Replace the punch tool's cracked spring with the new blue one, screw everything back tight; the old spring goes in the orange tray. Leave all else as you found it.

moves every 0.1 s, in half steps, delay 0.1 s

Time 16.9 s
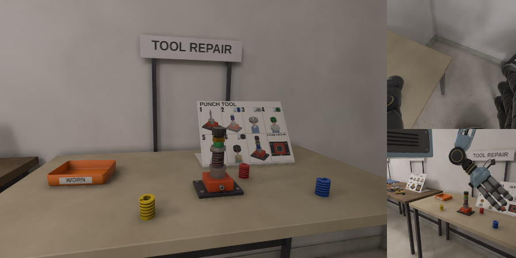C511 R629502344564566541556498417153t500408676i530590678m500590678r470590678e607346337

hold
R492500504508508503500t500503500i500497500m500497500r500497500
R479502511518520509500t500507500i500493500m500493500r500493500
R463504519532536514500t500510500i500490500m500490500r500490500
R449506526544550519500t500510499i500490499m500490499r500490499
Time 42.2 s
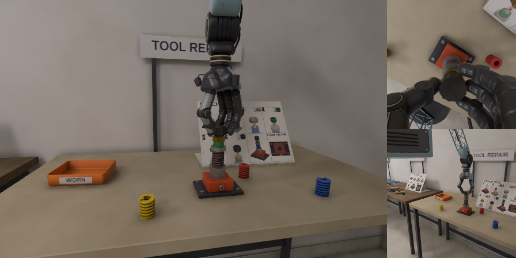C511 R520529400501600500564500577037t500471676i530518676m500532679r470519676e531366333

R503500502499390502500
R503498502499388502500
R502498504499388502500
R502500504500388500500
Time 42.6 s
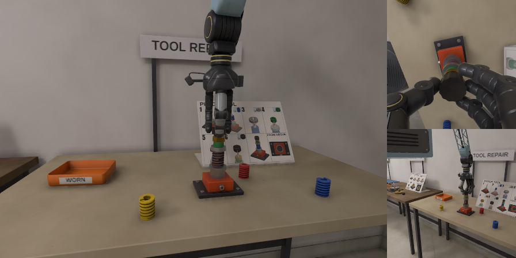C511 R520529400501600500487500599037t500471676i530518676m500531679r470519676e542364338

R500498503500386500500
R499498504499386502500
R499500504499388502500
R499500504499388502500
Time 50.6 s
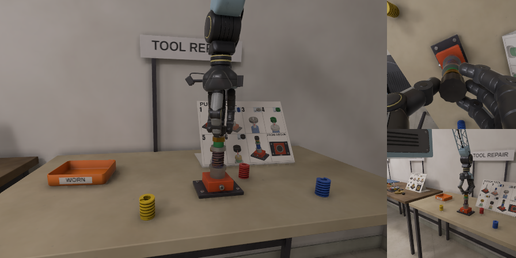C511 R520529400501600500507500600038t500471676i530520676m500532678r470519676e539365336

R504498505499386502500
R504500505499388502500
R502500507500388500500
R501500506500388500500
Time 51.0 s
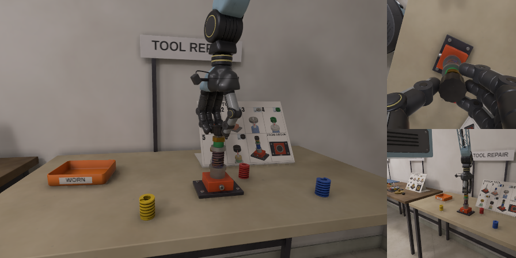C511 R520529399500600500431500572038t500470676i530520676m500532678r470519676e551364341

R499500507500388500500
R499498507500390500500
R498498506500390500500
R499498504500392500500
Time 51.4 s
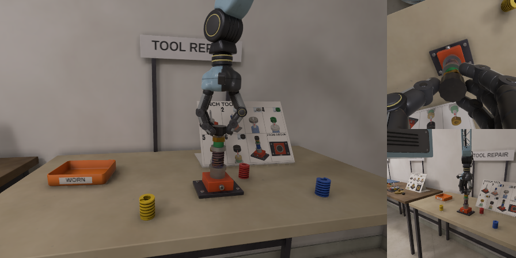C511 R520529400501600500400501498038t500470676i530520676m500532678r470519676e562366345

R498498503500392500500
R498496503500394500500
R496496505499396502500
R495496504499400502500
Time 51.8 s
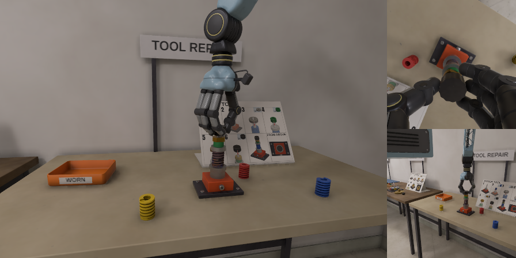C511 R521529400500600500430500428039t500471676i530520676m500532679r470519676e573370349

R496494502500402500500
R494494501502402501500
R496496499502400501500t500514496i500499500m500485496r500499500e557530514
R498496499500400500500e587554519
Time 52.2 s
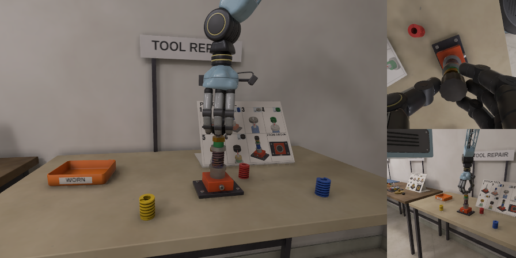C511 R520528400500600500496500400038t500472675i530519676m500533679r470519676e584375352

R498498499500402500500e604584522
R498498499499406502500e606594516
R498498499499436502500e571574509
R498498499500474500500
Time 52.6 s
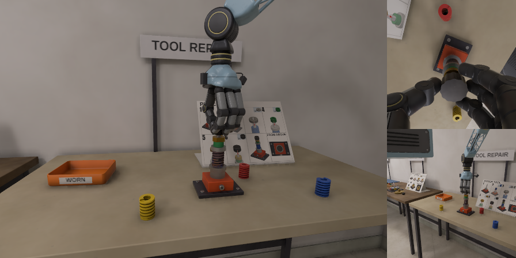C511 R520528401500600499556500417038t500472675i530519676m500534679r470519676e603392355

hold
Rt500511497m500482496
hold
R503490500
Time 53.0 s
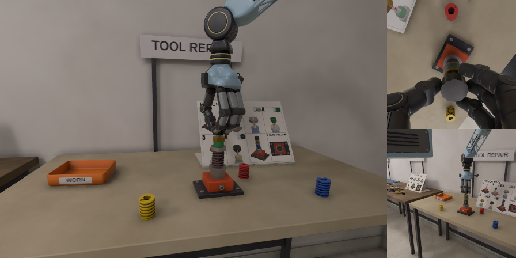C511 R520528401500600500558500419038t500473675i530519676m500534679r470519676e603392355

R502480501
R500472500
R501472498
R501480498
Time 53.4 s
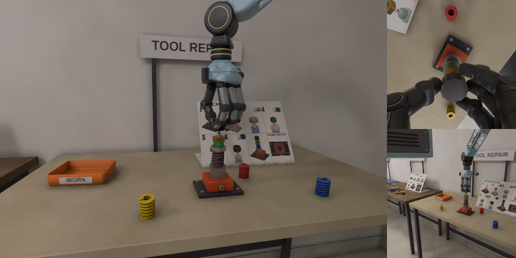C511 R520523401500600500558500419038t500473676i530519676m500534679r470519676e604389355

hold
hold
R507494485500512500500
R512492469500526500500e515478494
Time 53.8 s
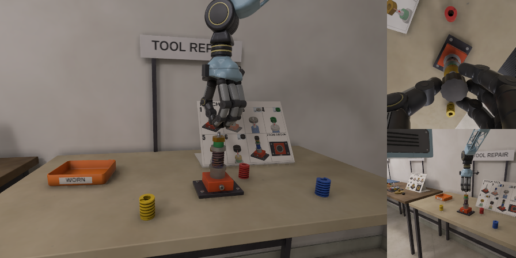C511 R521522399500600500555500417038t500473676i530519676m500534679r470519676e604387354

R520492455500542500500e517468491
R524498446500554500500e513462490
R526510447500560500500e507466491
R524524453500564500500t500512497i500499500m500481495r500499500e499478494
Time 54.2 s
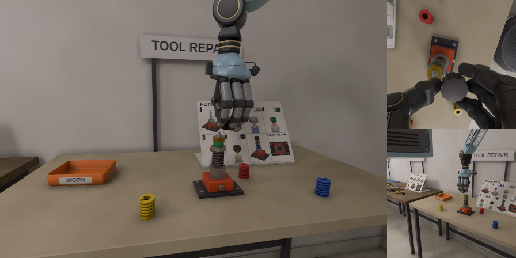C511 R525522389500600501521501402038t500473676i530519676m500534679r470519676e607380352

R521540460499566502500
R516552469499566502500
R512568474498566499500
R508578476498564499500e469532511
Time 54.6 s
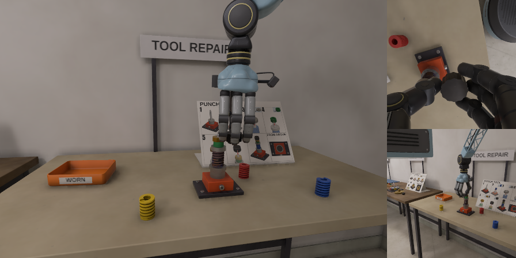C511 R529534382500600500472500404038t500473676i530518676m500534679r470518676e603381353

R508580476500564500500e470540512
R510576475500566500500e469540511
R512574474500566500500e468532508
R514574475500564500500e468538508
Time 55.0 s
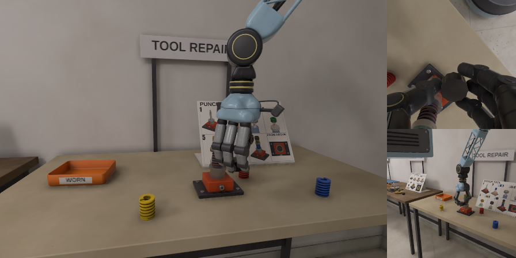C511 R531551377500600500430500428038t500473676i530518676m500534679r470518676e596389355

R513570480500562500500e470536507
R509566482500556500500e470540507
R507558485500536500500e474536505
R505548491502516501500e482532504
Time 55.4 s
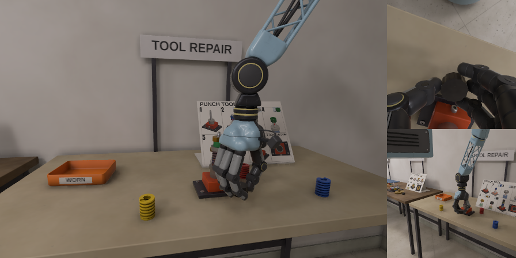C511 R532566373500600499408500460038t500473676i530518676m500534679r470518676e590398357

R505536496e490528503
R504526498e493522502
R501514498e499514502
R500502500
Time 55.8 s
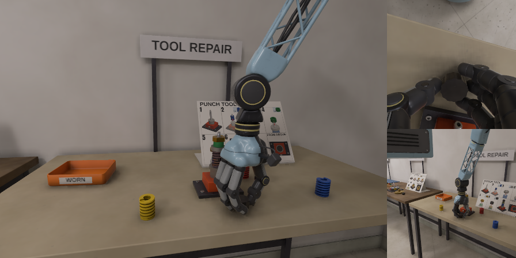C511 R533573372500600500408500462038t500473676i530518676m500534679r470518676e589403357

hold
hold
R500500500501502498500t500509498m500485496
Rt500503499m500495499
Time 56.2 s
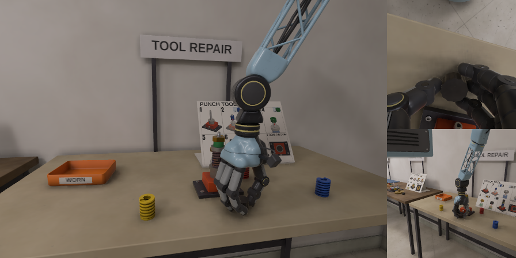C511 R533573372500600500407500462038t500473676i530518676m500534679r470518676e588403357

R500498500500500500500t500499500m500501500
R500496500i500501500r500501500
R500482500500498500500i500502500m500501500r500502500
R498464503i500501500m500499500r500501500
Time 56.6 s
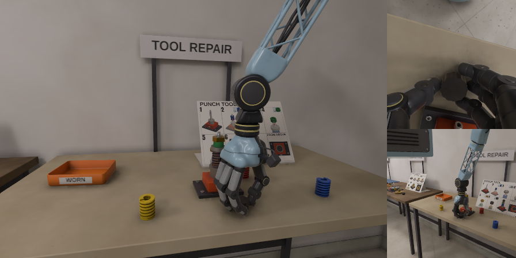C511 R533571372500600500408500462042t500471676i530519676m500536679r470519676e589401357

R494444511508500503500t500499500i500502500m500501500r500502500
R491430515517502508500t500495499i500506500m500505499r500506500e491420488
R489430517521502509500t500492499i500513501m500507499r500514501
R491440518521502509500t500489500i500516502m500508499r500517502
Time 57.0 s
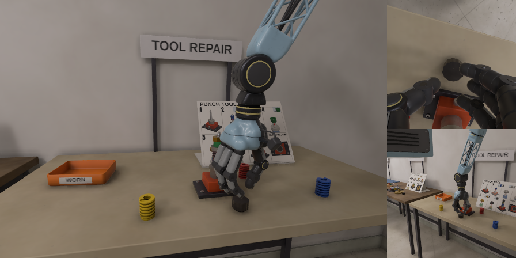C511 R531558376496599511407500462049t500467676i530525676m500539679r470525677e587387355

R491444518521502512500t500492500i500513501m500504499e535460491
R491444518523502513500i500508501e576486496
R491438521526504512500m500498500r500503500
R487434523527502514500r500502500e590504494
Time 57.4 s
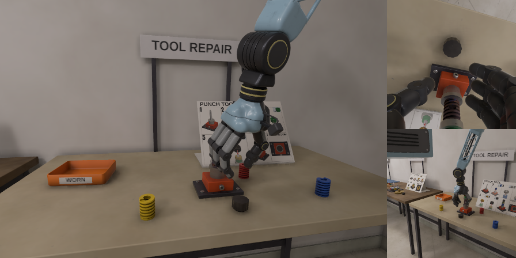C511 R529545380488596527407499464060t500460676i530537678m500543678r470537678e598381353

R480434525527502514500i500501500m500497500e592512493
R483438525527502514500m500497500e579518493
R490448520523502510500m500497500e556512493
R493462512517502508500
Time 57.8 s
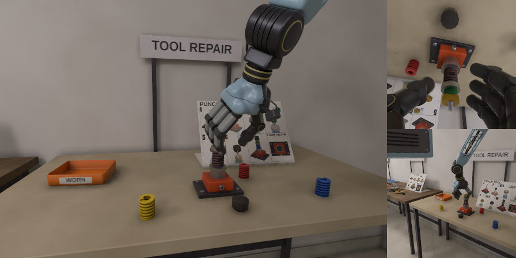C511 R526532385481588544406497465057t500460676i530538678m500540678r470538678e613382352

R498484506
R500496503
hold
hold
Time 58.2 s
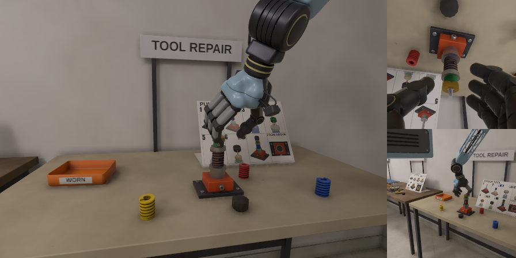C511 R525530386479586547406496466056t500460676i530538678m500539678r470538678e615383351

hold
R494510518
R485520536
R482524547
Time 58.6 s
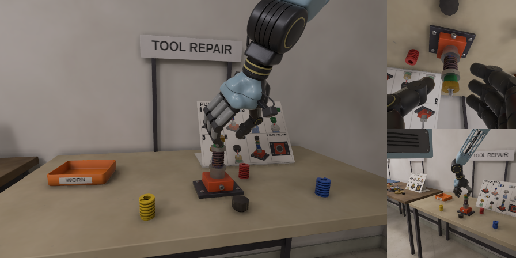C511 R524532390479586547406496466056t500460676i530538678m500539678r470538678e614385352

R483520545t500502500i500499500m500498500r500498500
R487514536t500501500m500499500r500499500
R490510525502500501500t500505500i500498500m500497500r500497500
R495504514t500502500i500498500m500497500
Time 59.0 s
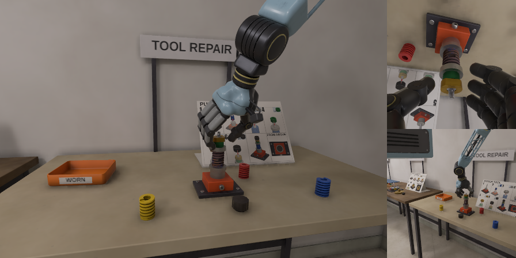C511 R521536398479586547406496466054t500461676i530537678m500537678r470537678e609388354

R499500504t500503500
Rt500507498i500496499m500496499r500496499
Rt500503500i500497500m500497500r500497500
Rt500505500i500495500m500494500r500494500
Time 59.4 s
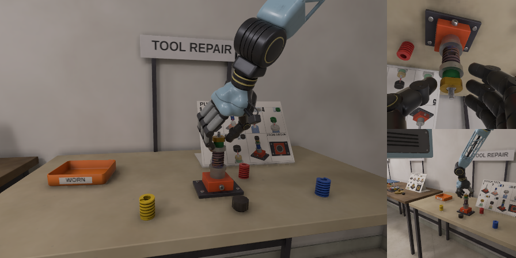C511 R521536398479585548406496466044t500466675i530534677m500533678r470533678e609388354

Rt500506501i500493501m500492501r500492501
Rt500510500i500490500m500490500r500490500
Rt500511500i500489500m500489500r500489500
Rt500499500i500488500m500499499r500489500
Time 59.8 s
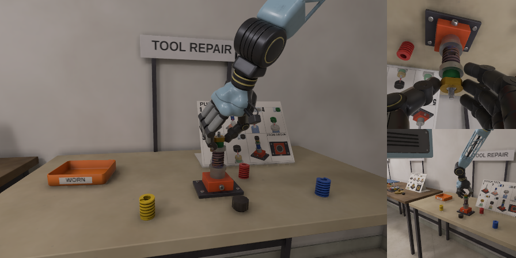C511 R521536398479585548406496466033t500471676i530525678m500528679r470523678e610388354

Ri500495500r500495500
Ri500495500r500495500
Rt500505499i500500499m500496499r500499499
Rt500510498i500498499m500495499r500497499
Rt500514496i500497498m500493498r500496498
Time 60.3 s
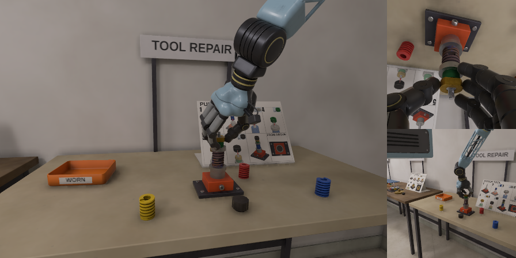C511 R521536398479585548406496466035t500470676i530518678m500528678r470516678e609388354

R500496500i500496499m500492498
R498488499m500491498
R497476500
R497468500t500510497i500499500
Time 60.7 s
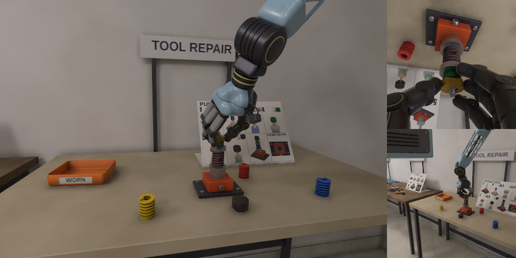C511 R521534398479585548406496466033t500473675i530514676m500529679r470513676e610386353

R497464500
R500464500m500488497
R505464491
R509466479
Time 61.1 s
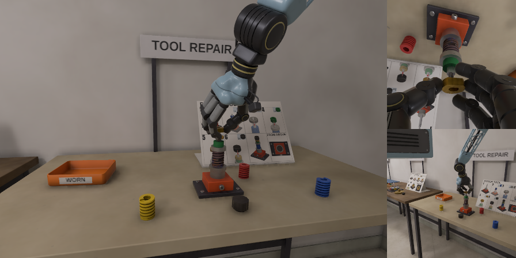C511 R521526398479585548406496465032t500474675i530514676m500530679r470513676e610379351

R519482459
R530506435
R535536426
R531566433
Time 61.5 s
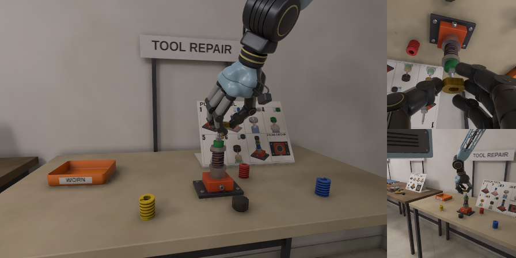C511 R525525388479585548406496465032t500474675i530514676m500530679r470513676e617380350

R526590444
R521602450
R521600456
R521590460
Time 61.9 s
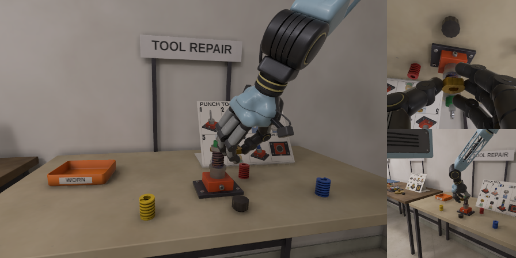C511 R531544376479585548406496466032t500474675i530514676m500530679r470513676e622401353

R517576468
R507560481
R502540491
hold
